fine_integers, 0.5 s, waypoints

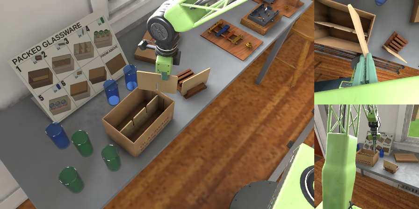R 699 55 222, 0 -1 -100, 44 -90 1, 3. Base. Camera 390 540 907, 32 -46 -83, -81 -59 1
69919,5549,22154,30504,7110,-37,293,0,0,0

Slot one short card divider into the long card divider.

70854,20422,20886,31375,-828,-54,0,0,-7,-1
